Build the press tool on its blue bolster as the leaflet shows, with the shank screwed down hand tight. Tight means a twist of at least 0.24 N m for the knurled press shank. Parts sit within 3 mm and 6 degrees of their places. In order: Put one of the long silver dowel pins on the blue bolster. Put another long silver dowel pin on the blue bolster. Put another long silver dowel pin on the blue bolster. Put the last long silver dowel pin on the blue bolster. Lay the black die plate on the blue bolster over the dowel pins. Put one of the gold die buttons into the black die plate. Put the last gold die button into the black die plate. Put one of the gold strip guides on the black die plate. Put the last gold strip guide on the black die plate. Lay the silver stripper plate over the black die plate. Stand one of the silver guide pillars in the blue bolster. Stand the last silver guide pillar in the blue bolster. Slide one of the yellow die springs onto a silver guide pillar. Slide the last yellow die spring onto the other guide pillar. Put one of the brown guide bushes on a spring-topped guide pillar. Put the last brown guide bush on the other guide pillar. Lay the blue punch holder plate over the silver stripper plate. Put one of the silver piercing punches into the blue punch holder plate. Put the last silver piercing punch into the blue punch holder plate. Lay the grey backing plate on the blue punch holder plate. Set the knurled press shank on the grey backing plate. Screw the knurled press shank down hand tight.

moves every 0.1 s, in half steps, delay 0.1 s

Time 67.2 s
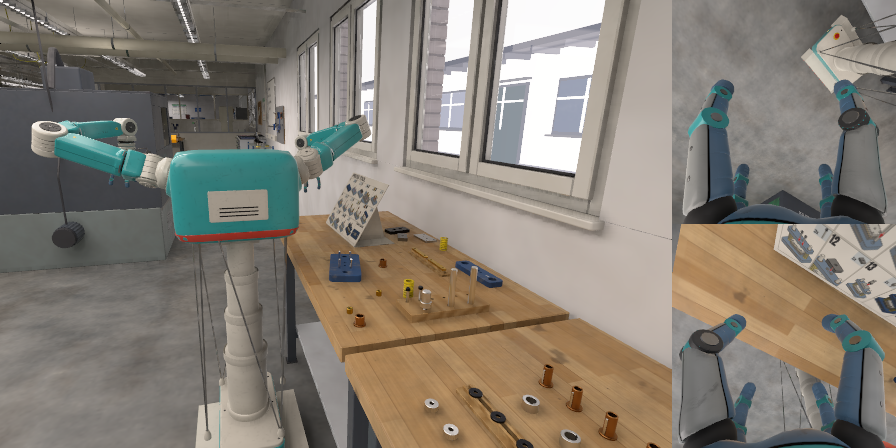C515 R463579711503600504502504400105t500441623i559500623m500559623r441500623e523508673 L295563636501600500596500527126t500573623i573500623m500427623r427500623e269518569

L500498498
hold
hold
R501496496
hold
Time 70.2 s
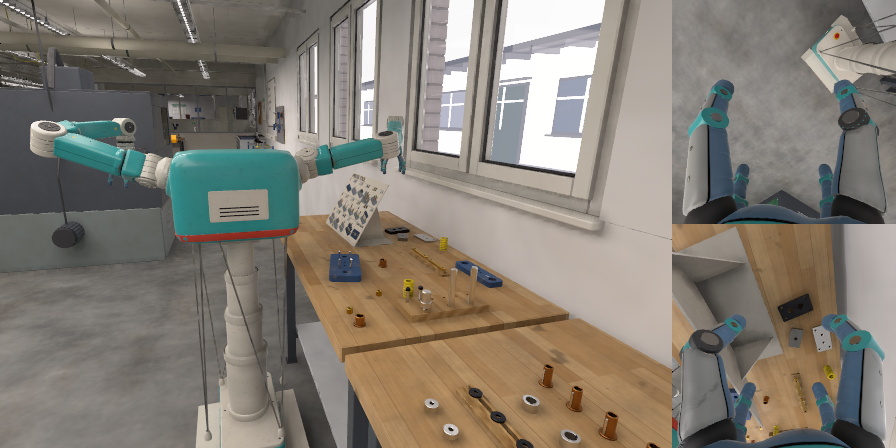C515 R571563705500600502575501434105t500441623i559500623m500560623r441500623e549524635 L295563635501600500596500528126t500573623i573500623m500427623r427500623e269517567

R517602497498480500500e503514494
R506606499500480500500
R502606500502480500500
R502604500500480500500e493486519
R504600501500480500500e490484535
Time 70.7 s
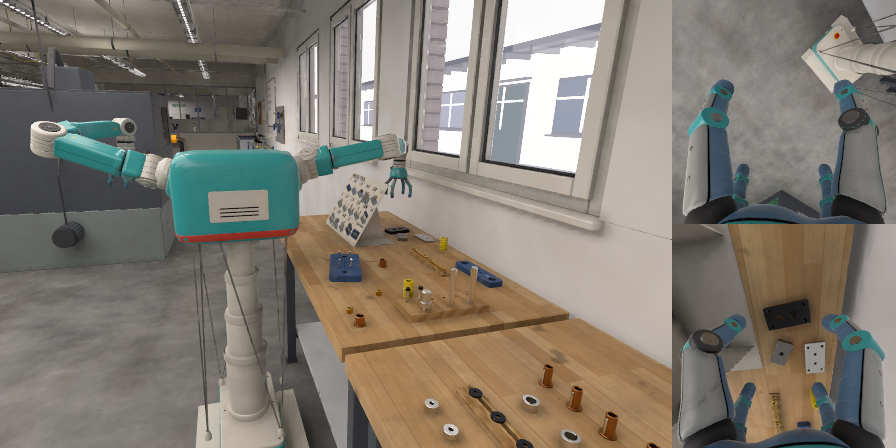C515 R573592705500600501587500450105t500441623i559500623m500560623r441500623e549524637 L295563635501600500596500528126t500573623i573500623m500427623r427500623e269518567

R504596501500482500500
R506580501500486500500
R508566499500488500500
R508550501500490500500e495514530
R506532501500492500500e497514520
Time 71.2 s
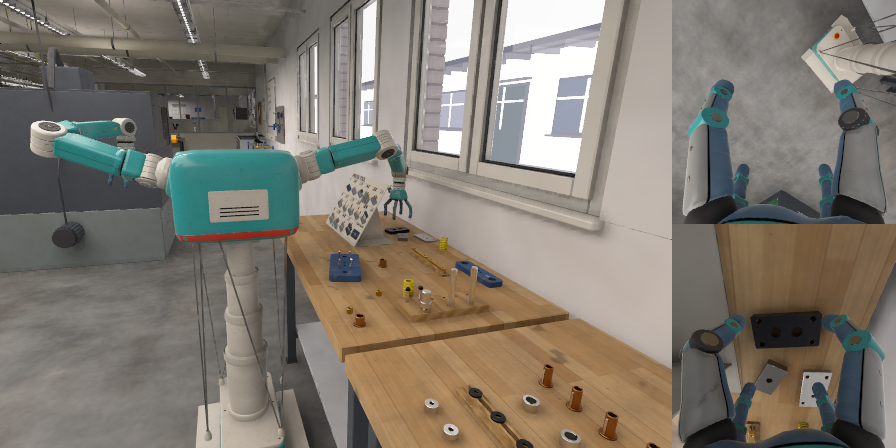C515 R575613705500600500592500461105t500441623i559500623m500560623r441500623e547525648 L294563635501600500596500528126t500573623i573500623m500427623r427500623e269518567

R504520499
hold
hold
hold
hold
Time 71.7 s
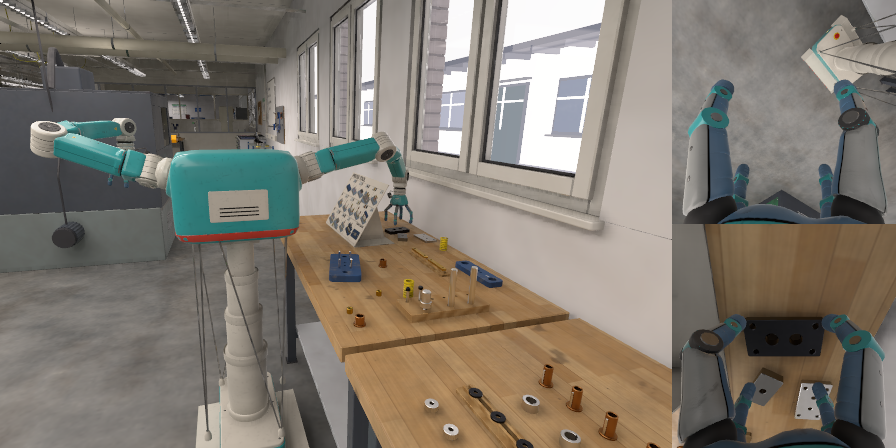C515 R575617705500600500593500464105t500441623i559500623m500560623r441500623e546526650 L294563635501600500596500528126t500573623i573500623m500427623r427500623e269518567

hold
hold
hold
R498512502
R497526504
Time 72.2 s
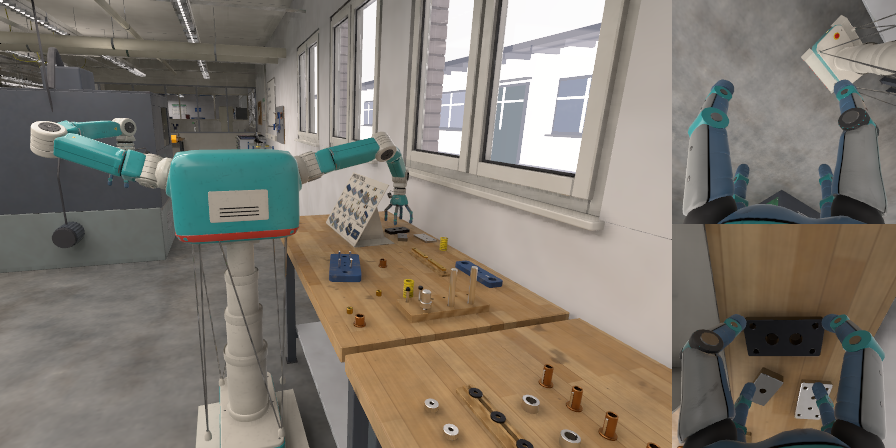C515 R575617705500600500593500464105t500441623i559500623m500560623r441500623e546526650 L294563635501600500596500528126t500573623i573500623m500427623r427500623e269518567

R499532504502500500500
R500532502
R500528500
R500524498
R500520500
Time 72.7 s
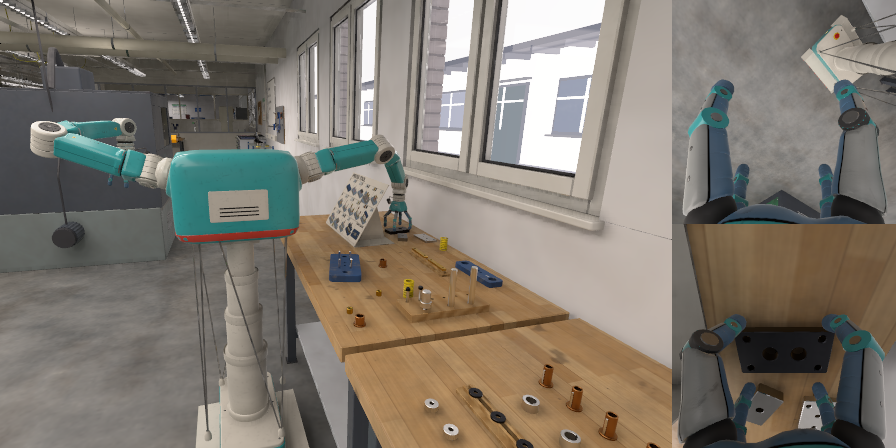C515 R575626706500600501593501464105t500441623i559500623m500560623r441500623e545530655 L294563635501600500596500528126t500573623i573500623m500427623r427500623e269518567

R500514500
R500506500
hold
hold
Rt500507500i496500500m500497500r504500500
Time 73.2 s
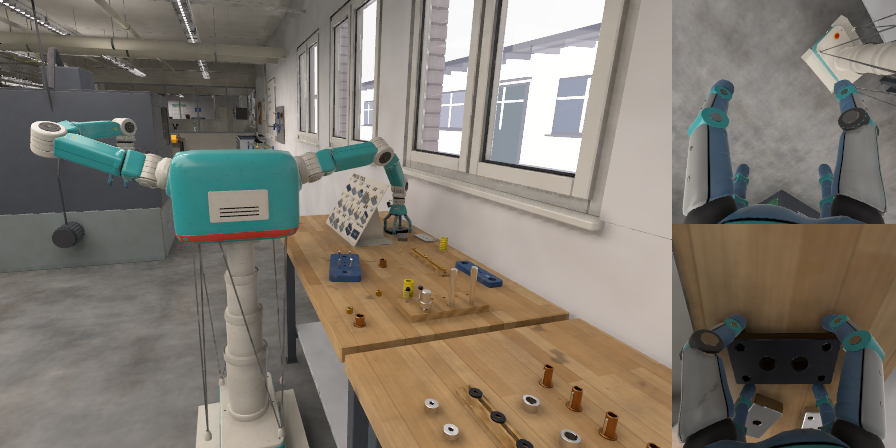C515 R575629706500600501593500464105t500441623i559500623m500560623r441500623e545531656 L294563635501600500596500528126t500573623i573500623m500427623r427500623e269518567

Rt500508500i495500500m500496500r505500500
Rt500506500m500496500r505500500
Rt500501500i495500500m500496500r505500500
Ri495500500m500496500r505500500
Rt500501500i495500500m500495500r505500500
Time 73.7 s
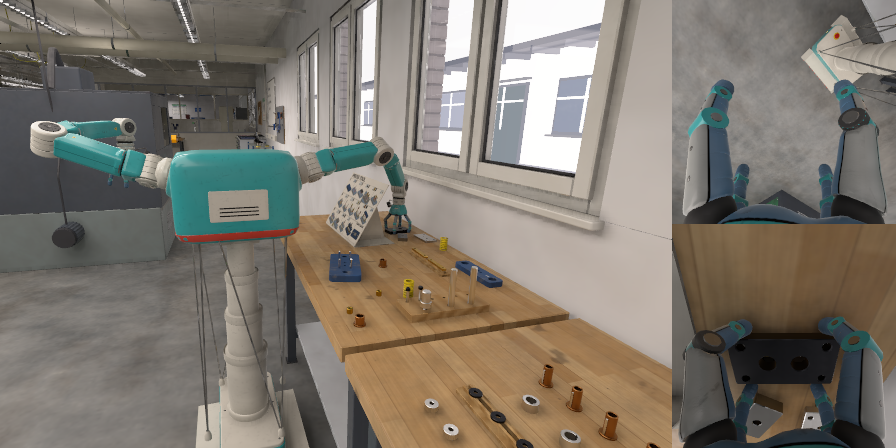C515 R575629706500600501593500464094t500447623i554500623m500555623r446500623e545531656 L294563635501600500596500528126t500573623i573500623m500427623r427500623e269518567

Ri495500500m500495500r505500500
Rt500503500i495500500m500495500r505500500
Rt500503500i495500500m500495500r501500500
Rt500503500i499500500m500495500
Rt500503500i501500500m500501500
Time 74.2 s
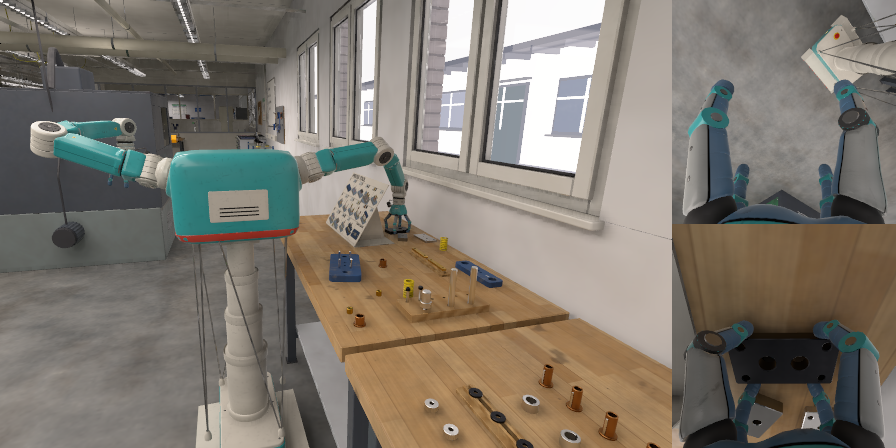C515 R575629706500600501593500464085t500451623i549500623m500549623r450500623e545531656 L294563635501600500596500528126t500573623i573500623m500427623r427500623e269518567

Rt500503500m500501500
Rt500499500i499500500m500499500
Rt500514499i477500497m500476497r523500497
Rt500530493i456500486m500455486r544500487
Rt500540485i446500473m500445473r555500474
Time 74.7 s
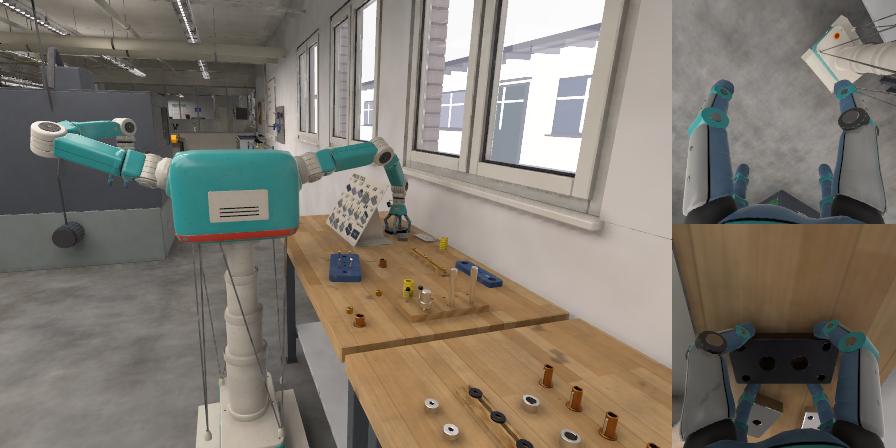C515 R575629706500600501593500464079t500454623i546500623m500546623r453500623e545531656 L294563635501600500596500528126t500573623i573500623m500427623r427500623e269518567

Ri447500474
Rt500538486m500447474r553500475
hold
hold
hold
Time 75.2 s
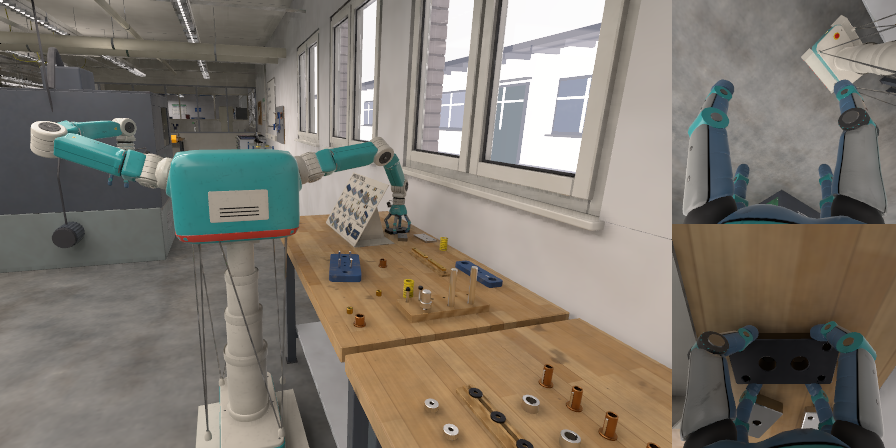C515 R575629706500600501593500464077t500455623i545500623m500546623r454500623e545531656 L294563635501600500596500528126t500573623i573500623m500427623r427500623e269518567

hold
hold
R500496500
hold
hold
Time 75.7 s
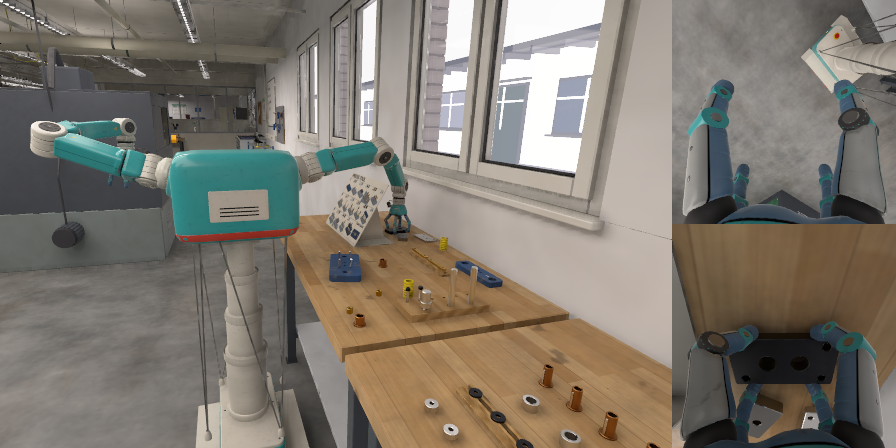C515 R575629706500600500593500464077t500455623i545500623m500546623r454500623e545531656 L294563635501600500596500528126t500573623i573500623m500427623r427500623e269518567

R498476500500498500500
R498454500500496500500
R500434498500490500500
R500422498500484500500
R500426498502484500500
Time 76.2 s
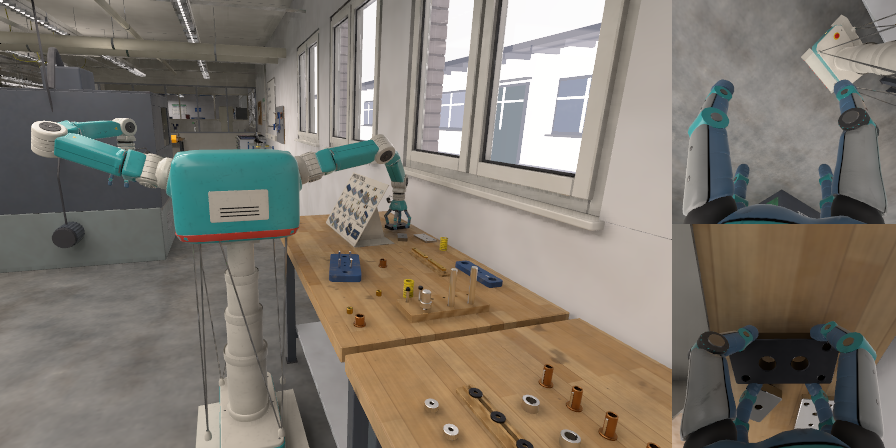C515 R575619706500600500595500469077t500455623i545500623m500546623r454500623e546526650 L295563635500600499596500528126t500573623i573500623m500427623r427500623e269518567

R500438500502486500500
R498454498500490500500
R498466500500494500500
R500480500500496500500
hold
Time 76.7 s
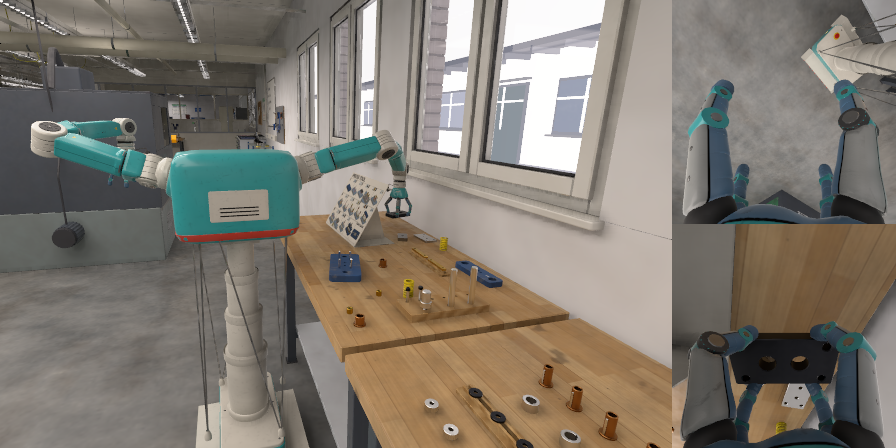C515 R575607706500600501598500479077t500455623i545500623m500546623r454500623e547524645 L295563635500600499596500528126t500573623i573500623m500427623r427500623e269518567

hold
R498494498
hold
hold
B497500500
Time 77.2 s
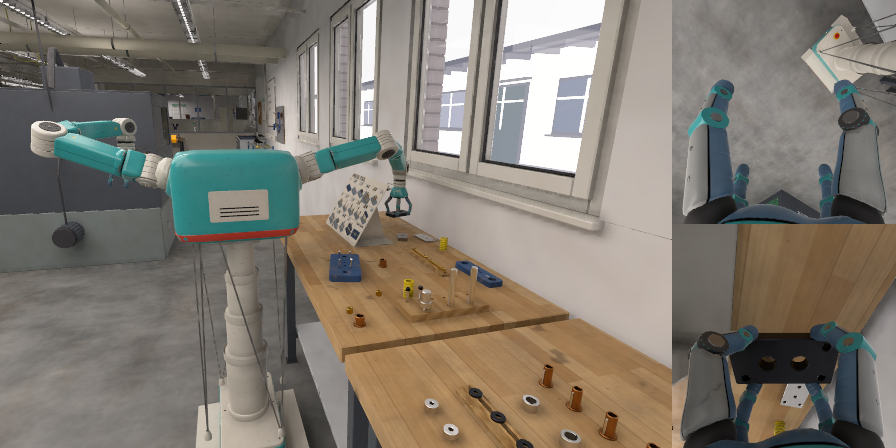C515 R575607706500600501598500479077t500455623i545500623m500546623r454500623e547524645 L295563635500600500596500528126t500573623i573500623m500427623r427500623e269518567

B491500500
B485500500
B479500500
B474500501
B468500501
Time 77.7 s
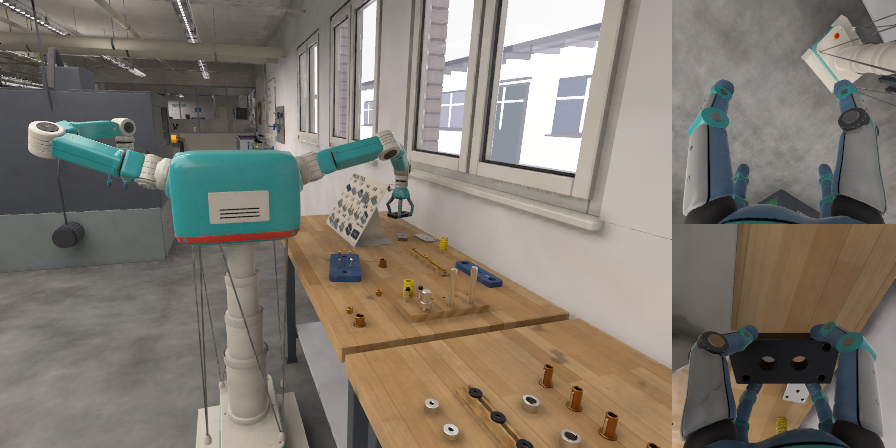C515 R577607697500600501598500479077t500455623i545500623m500546623r454500623e550524636 L297563626500600499596500528126t500573623i573500623m500427623r427500623e272518559

B461500501
B456500502
Ri448501474r552501474 B452500502
Ri448501474r552501474 B447500502
Ri448501474r552501474 B442500502
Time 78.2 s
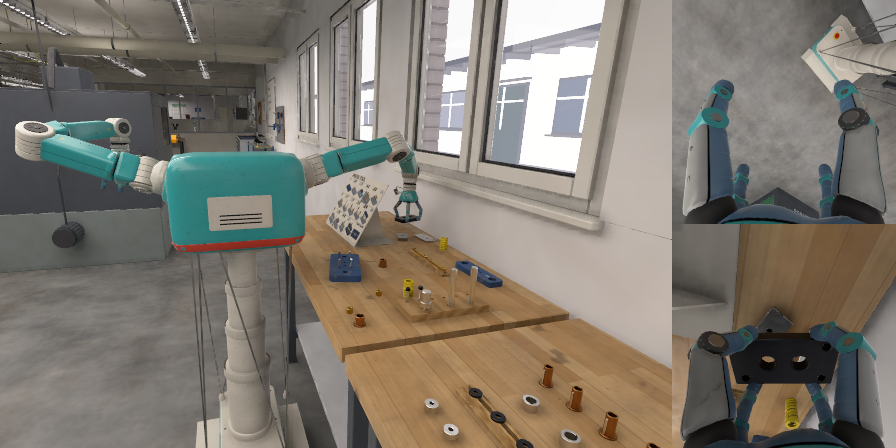C515 R583607676500600501598500479077t500455623i545500623m500546623r454500623e557524612 L303563606501600499596500528126t500573623i573500623m500427623r427500623e279518535

Ri448501474r552501474 B438499502
Ri448501474r552501474 B436499503
Ri448501474r552501474 B433499502
Ri448501474r552501474 B431500501
Ri448501474r552501474 B428500500
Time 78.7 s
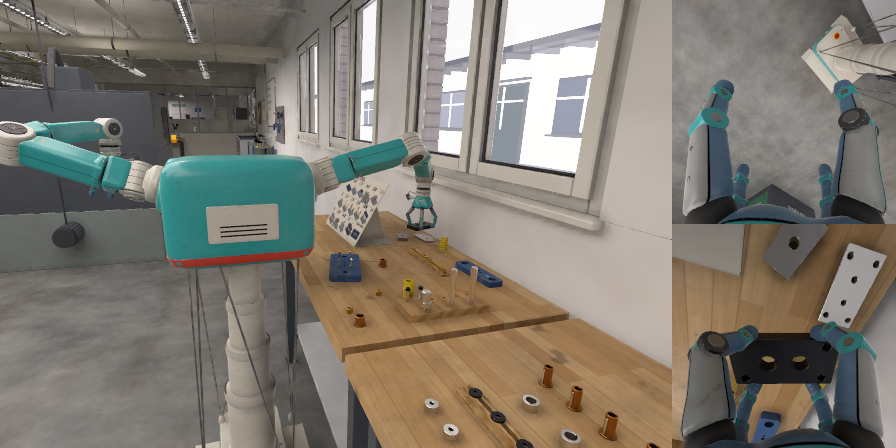C515 R593607644500600501598500480077t500455623i545500623m500546623r454500623e567524579 L313563572500600499596500528126t500573623i573500623m500427623r427500623e289518500

Ri448501474r552501474 B427500501
Ri448501474r552501474 B427500501
Ri448501475r552501475 B426500501
Ri448501475r552502475 B427500501
Ri448501474r552502474 B429500501
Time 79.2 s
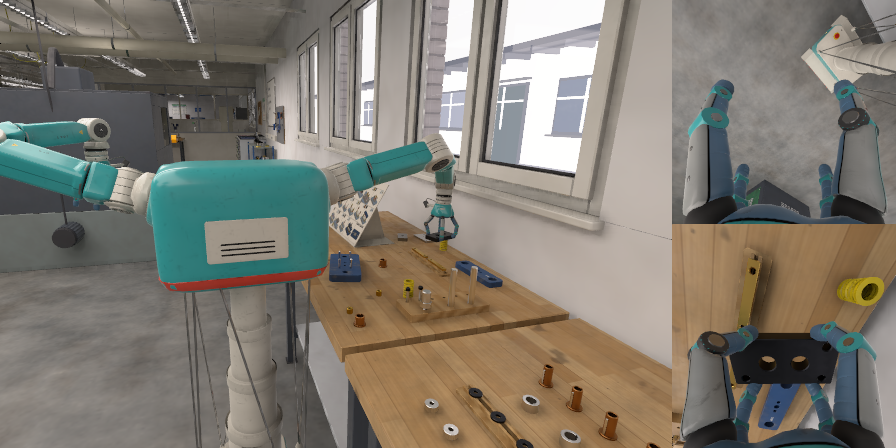C515 R604607605500600501598500480077t500455623i545500623m500546623r454500623e578524540 L324563533500600499596500529126t500573623i573500623m500427623r427500623e300518461

Ri448501474r552502474 B430500501
Ri448501475r552502475 B433499502
Ri448502475r552502475 B435499502
Ri448502475r552502475 B437500500
Ri448502475r552502475 B442500499
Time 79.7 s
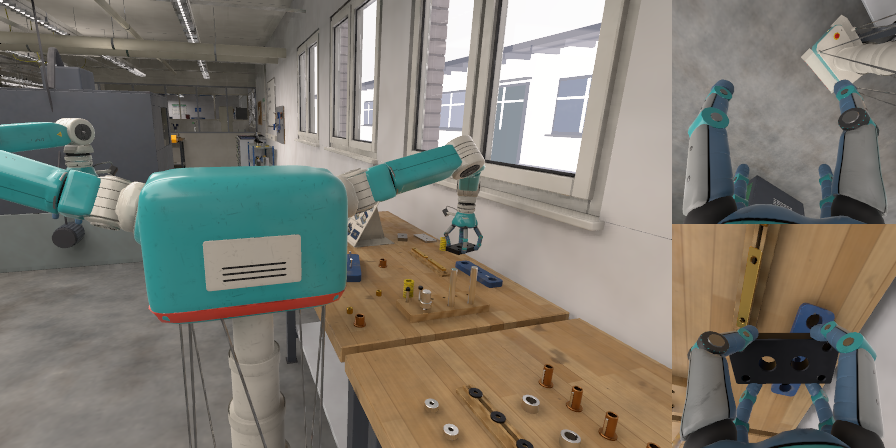C515 R614607571500600501598500481077t500455623i545500623m500546623r454500623e588524506 L334563497500600500596500529126t500573623i573500623m500427623r427500623e311518425

Ri448502475r552502475 B446500499
Ri448502475r552502475 B450500499
Ri448502475r552502475 B455500499
Ri448502475r552502475 B461500499
Ri448502475r552502475 B466500499
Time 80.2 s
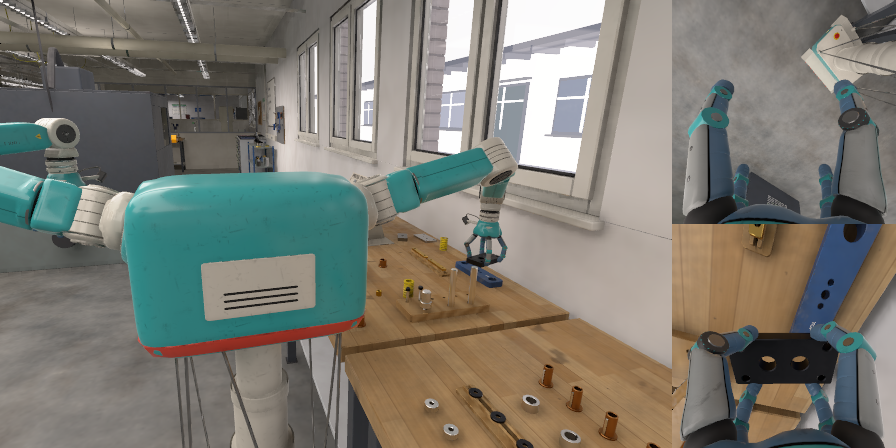C515 R622607544500600501598500480077t500455623i545500623m500546623r454500623e596524481 L343563470500600500596500529126t500573623i573500623m500427623r427500623e318518401

Ri448502475r552502475 B471500500
Ri448502475r552502475 B478500500
Ri448502475r552502475 B484500500
Ri448502475r552502475 B490500500
Ri448502475r552502475
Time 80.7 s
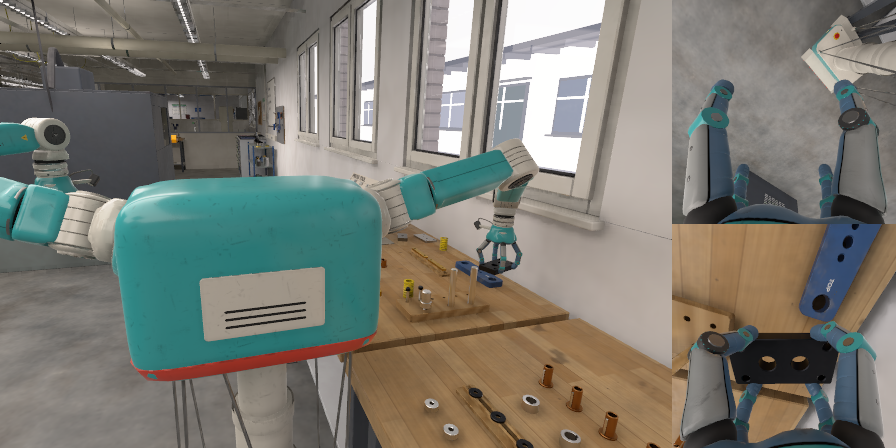C515 R626607532500600501598500480077t500455623i545500623m500546623r454500623e599524471 L346563458500600500596500529126t500573623i573500623m500427623r427500623e322518390

Ri448502475r552502475
Ri448502475r552502475
Ri448502475r552502475
Ri448502475r552502475
Ri448502475r552502475
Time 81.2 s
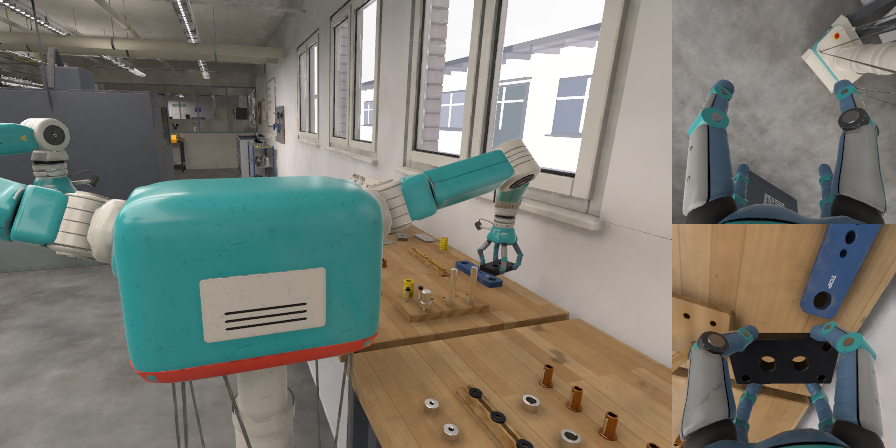C515 R626607532500600501598500480077t500455623i545500623m500546623r454500623e599524470 L346563458500600500596500529126t500573623i573500623m500427623r427500623e322518390

Ri448502475r552502475
Ri448502475r552502475
Ri448502475r552502475
Ri448502475r552502475
R494492501500498500500i448502475r552502475
R474492508500492500500i448502475r552502475
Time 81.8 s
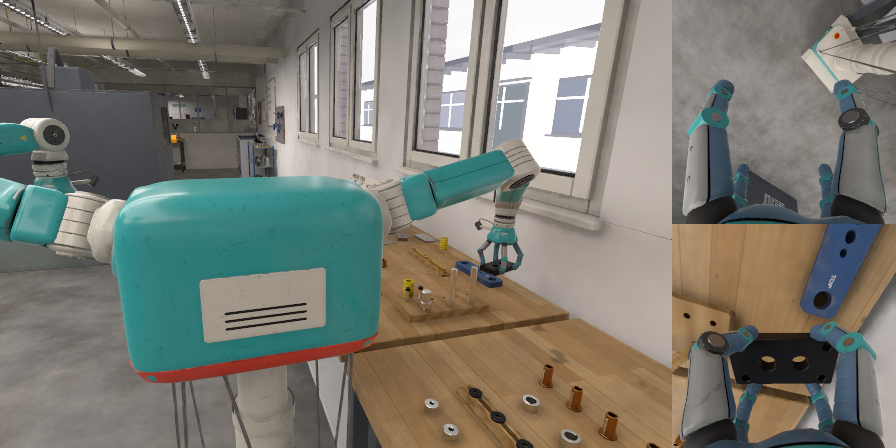C515 R625607532500600501598500481077t500455623i545500623m500546623r454500623e599524471 L346563458500600500596500529126t500573623i573500623m500427623r427500623e322518390

R450490518502488500500i448502475r552502475
R428490528502484500500i448502475r552502475
R413490536500480500500i448502475r552502475
R404490538500478500500i448502475r552503475
R400488537500478500500i448502475r552503475
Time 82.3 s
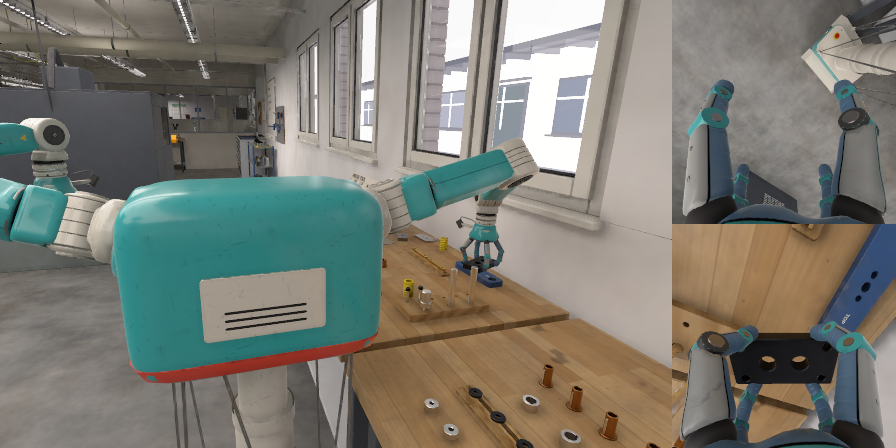C515 R608607539500600501600500495077t500455623i545500623m500546623r454500623e598523473 L346563458500600500596500529126t500573623i573500623m500427623r427500623e322518390

R400488537500476500500i448502475r552503475
R400488539500476500500i448502475r552503475
R399488541500478500500i448503475r552503475
R400488539500478500500i448503475r552503475
R400488537500478500500i448503475r552503475e468496553
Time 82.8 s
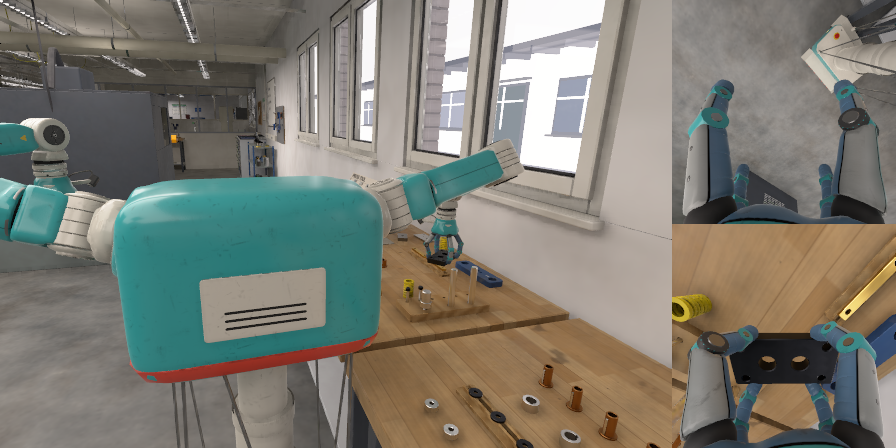C515 R578605551500600501598500519077t500455623i545500623m500546623r454500623e593524484 L346563458500600499596500529126t500573623i573500623m500427623r427500623e322518390

R400488537500478500500i448503475r552503475
R400488539502478500500i448503475r552503475
R400490539500476500500i448503475r552503475
R402488538500476500500i448503475r552503475
R402488538500478500500i448503475r552503475
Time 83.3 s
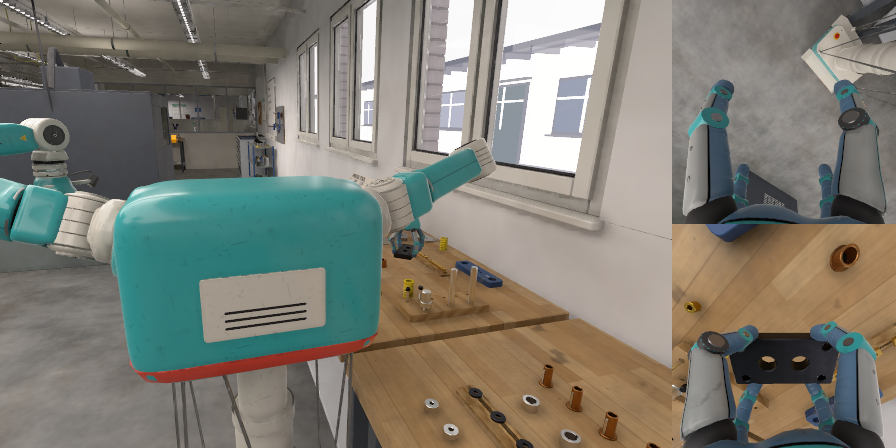C515 R553604561500600501593500538077t500455623i545500623m500546623r454500623e581525500 L346563458500600500596500529126t500573623i573500623m500427623r427500623e322518390

R400488537502478500500i448503475r552503475
R400488539502478500500i448503475r552503475
R400486539500478500500i448503475r552503475e426504554
R400488537500478500500i448503475r552503475e422506549
R406490537500478498500i448503475r552503475e421510543
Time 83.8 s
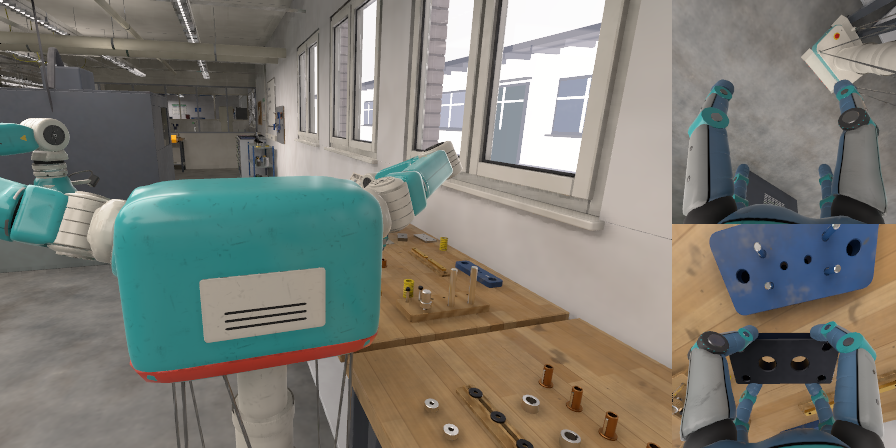C515 R525603572500600501583500556077t500455623i545500623m500546623r454500623e562527515 L346563458500600500596500529126t500573623i573500623m500427623r427500623e322518390

R415496532500480500500i448503475r552503474e427516536
R435512525502484500500i448503475r552503474e440522528
R459528513502486500500t500537487i448503475r552503474e460526519
R481530505502490500500i448503475r552503475e478520510
R494522501502494500500i448503475r552503475
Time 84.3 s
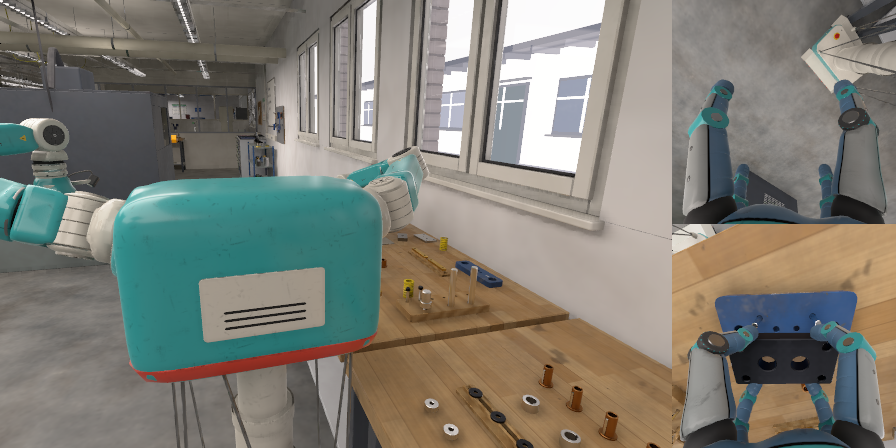C515 R508608579500600501572499569077t500455623i545500623m500546623r454500623e548533522 L346563458501600499596500529126t500573623i573500623m500427623r427500623e322518390

R500508498500496500500i448503475r552503474
R500496498i448503475r552503474
Ri448503475r552503474
Ri448503475r552503474
Ri448503475r552503474
Ri448503475r552503474
Ri448503475r552503474
R501492496i448503475r552503474
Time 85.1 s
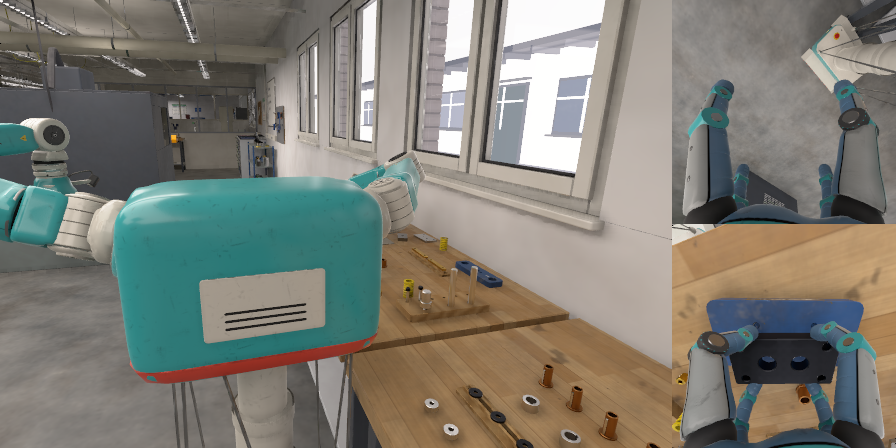C515 R507611579500600501571499571077t500455623i545500623m500546623r454500623e548534522 L346563458501600499596500529126t500573623i573500623m500427623r427500623e322518390

Ri448503475r552503474
Ri448503475r552503474
Ri448503475r552503474
Ri448503475r552503474
Ri448503475r552503474
Ri448503475r552503474
Ri448503475r552503474
Ri448503475r552503474
Ri448503475r552503474
Ri448503475r552503474
Ri448503475r552503474
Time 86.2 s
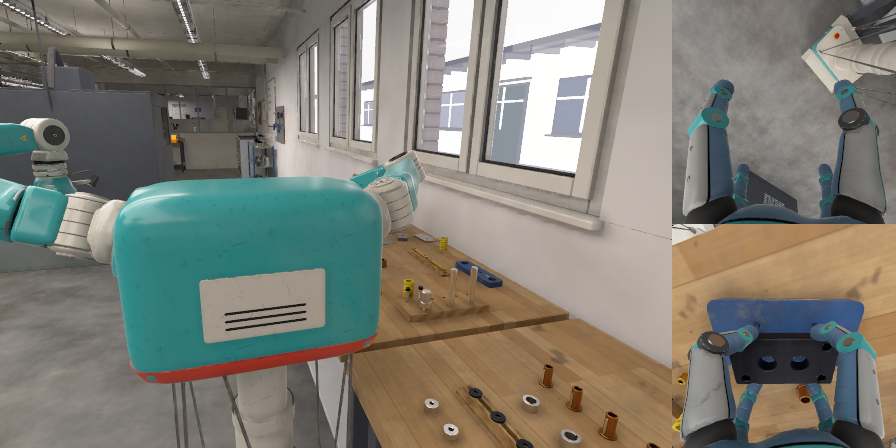C515 R507611579500600501571499571077t500455623i545500623m500546623r454500623e548534522 L346563458501600499596500529126t500573623i573500623m500427623r427500623e322518390

Ri448503475r552503474
Ri448503475r552503474
R500494500i448503475r552503474
R500498502500502500500i448503475r552503474
R500500502498502500500i448503475r552503474
R500502502498502500500i448503475r552503474
R500502500i448503475r552503474
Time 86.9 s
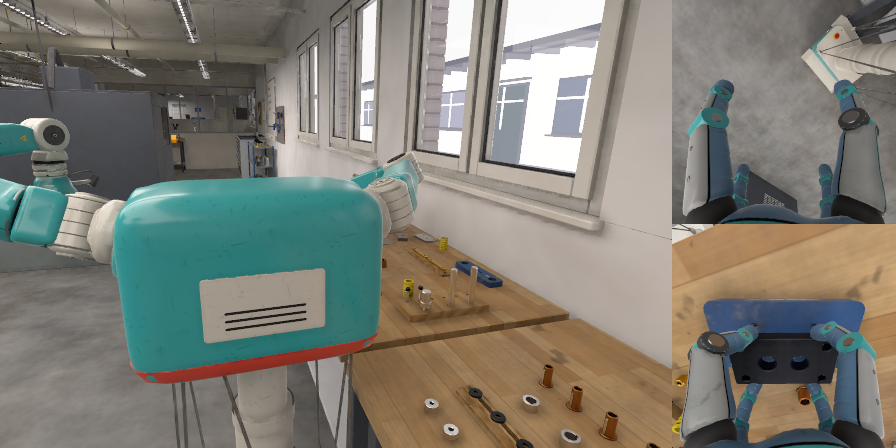C515 R507613580500600500572500570077t500455623i545500623m500546623r454500623e546535523 L346563458501600499596500529126t500573623i573500623m500427623r427500623e322518390

R500502498i448503475r552503474
R500502498i448503475r552504474
R500502498i448503475r552504474
R500504498i448503475r552504474
R500504498t500536487i448503475r552504474
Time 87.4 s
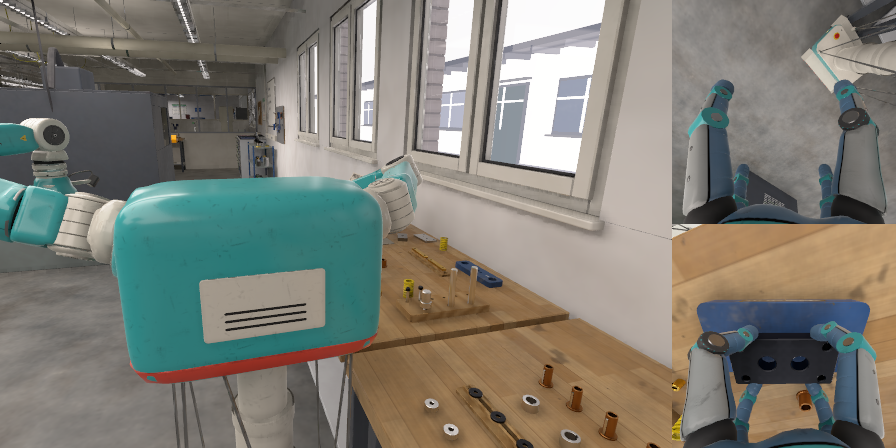C515 R507616580500600500572500570077t500455623i545500623m500546623r454500623e546537523 L346563458501600499596500529126t500573623i573500623m500427623r427500623e322518390

R500504498i448503475r552504474
R500502498i448503475r552504474
R500502498i448503475r552504474
R500502498i448504475r552504474
R500504498i448504475r552504474
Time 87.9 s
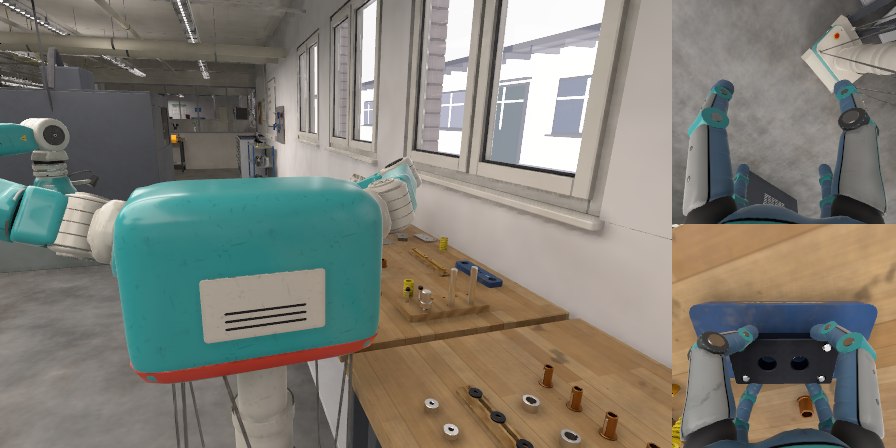C515 R507619580500600500572500570077t500455623i545500623m500545623r454500623e545539523 L346563458501600499596500529126t500573623i573500623m500427623r427500623e322518390

R500504498i448504475r552504474
R500504498i448504475r552504474
R500502498i448504475r552504474
R500502498i448504475r552504474
R500502498i448504475r552504474
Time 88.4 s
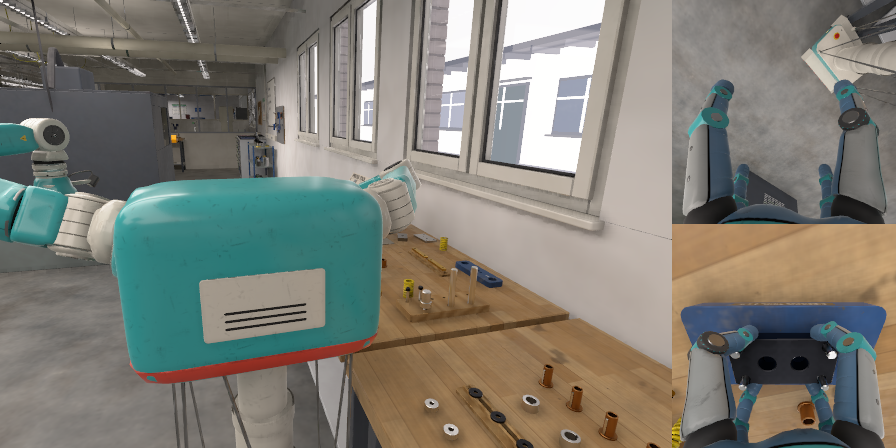C515 R507621580500600500572500570077t500455623i545500623m500545623r454500623e545541523 L346563458501600499596500529126t500573623i573500623m500427623r427500623e322518390

R500500498i448504475r552504474
Ri448504475r552504474
Ri448504475r552504474
Ri448504475r552504474
Rt500535488i449502477m500449476r551502476
R500498498t500518497i473502494m500472494r528502494
Rt500499500i500500501m500500501r500500501
Rt500498500i501500500m500501500r499500500
Rt500498500i502500500m500502500r498500500
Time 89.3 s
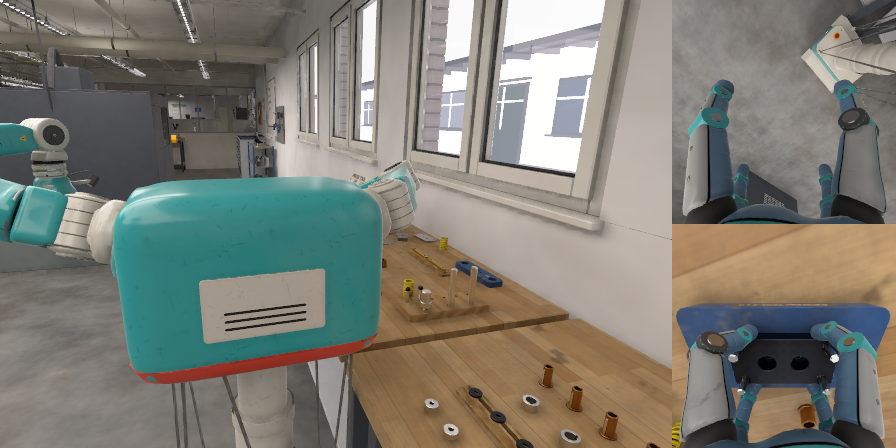C515 R507622580500600500572500570083t500452623i548500623m500549623r451500623e545541523 L346563458501600500596500529126t500573623i573500623m500427623r427500623e322518390

Rt500497500i503500500m500503500r497500500
Rt500493500i506500500m500507500r493500500
Rt500493500i507500500m500507500r493500500
Rt500496500i505500500m500504500r496500500
Ri502500500r499500500
Rm500499500r501500500
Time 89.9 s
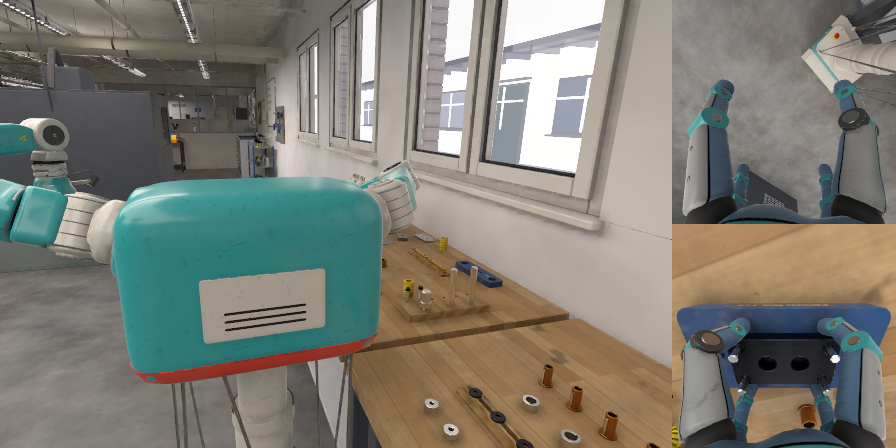C515 R507622579500600500572500570095t500446623i554500623m500554624r445500623e545541523 L346563458501600500596500529126t500573623i573500623m500427623r427500623e322518390

Ri499500500
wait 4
R500476500
R500454498t500504500i496500500m500497500r504500500
R501432496t500512500i488500500m500489500r511500500
R505422493i488500500r511500500
R511416482t500508500i488500500m500489500r511500500
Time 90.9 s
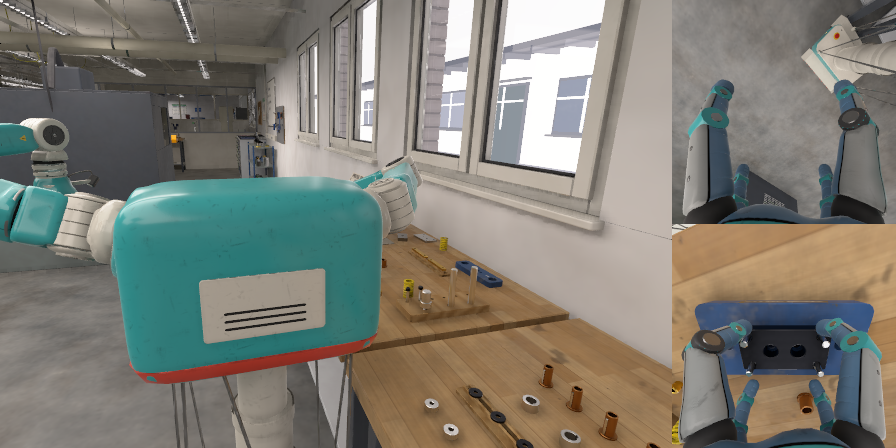C515 R507611579500600500572500570082t500453623i548500623m500549624r451500623e548534522 L346563458501600499596500529126t500573623i573500623m500427623r427500623e322518390

R521422463t500504500i488500500m500489500r512500500
R533448441t500503500i488500500m500488500r512500500
R541480426498498500500t500511500i488500500m500488500r512500500e568462461
R544508420t500512501i488500500m500487500r513500500
R544524420t500512500i495500500m500489500r511500500
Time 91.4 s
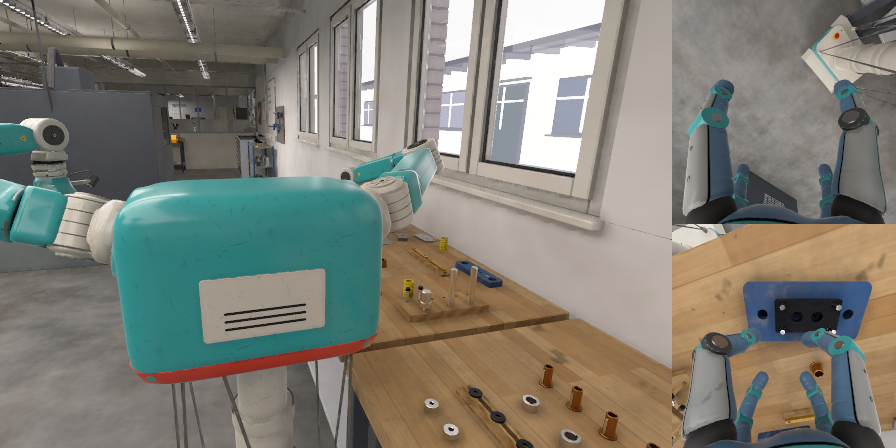C515 R516599563501600500571500570051t500466623i529500623m500531624r470500624e564523513 L346563458501600500596500529126t500573623i573500623m500427623r427500623e322518390

R544534422500500502500t500511500i494500500m500494500r506500500
R544534424500498502500t500506500i496500500m500496500r504500500
R544536422t500501499i498500499m500497499r502500499
R542534424t500505498i491500497m500490497r509500497
R539532428t500502500i499500500m500499500r501500500
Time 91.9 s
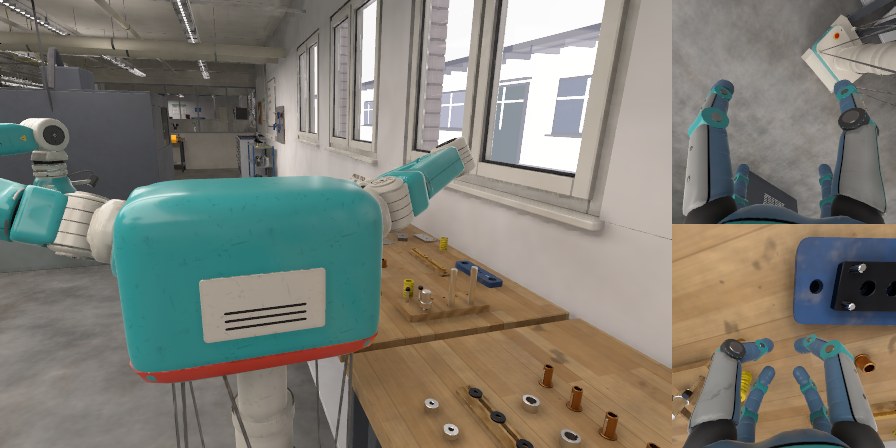C515 R527609544500600500570500571035t500475623i524500623m500523623r477500623e580524502 L346563458501600499596500529126t500573623i573500623m500427623r427500623e322518390

R535528437
R530524446
R524518455m500502500
R518512467
R512508476500498500500
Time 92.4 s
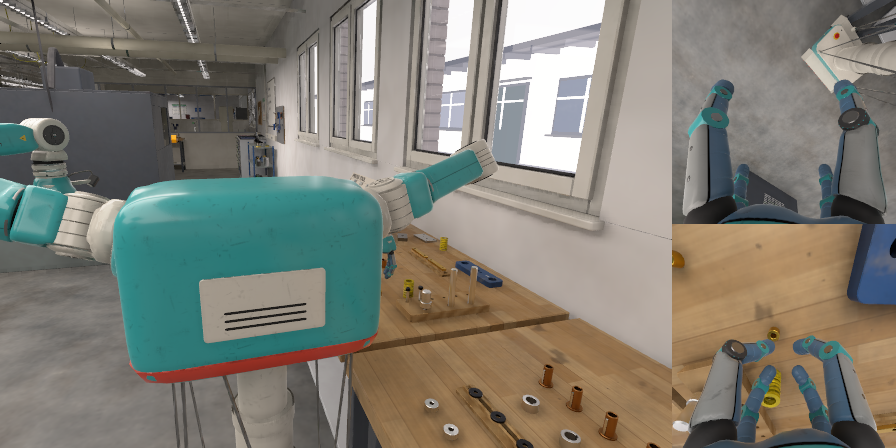C515 R536616530500600500570500571032t500477623i522500623m500522623r478500623e587525493 L346563458501600499596500529126t500573623i573500623m500427623r427500623e322518390

hold
R503500496
hold
hold
hold
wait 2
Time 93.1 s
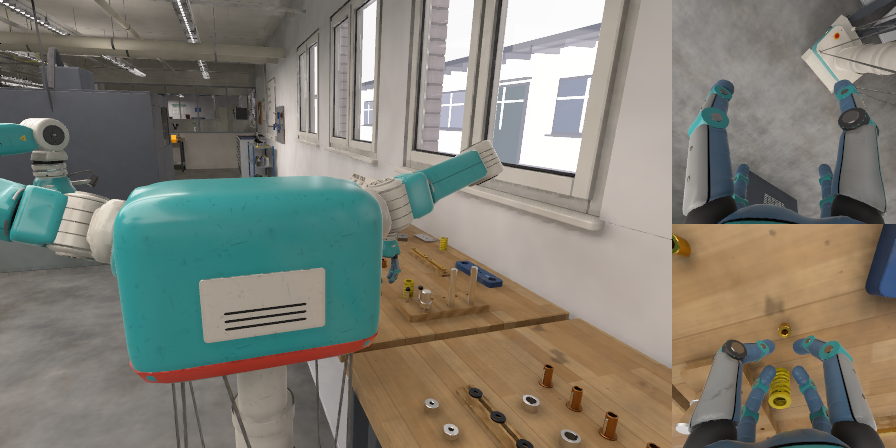C515 R537617527500600500570500572032t500477623i523500623m500523623r478500623e588525492 L346563458501600500596500529126t500573623i573500623m500427623r427500623e322518390

R500498502
hold
hold
R500498498
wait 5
R494508499e490498512
R486520500
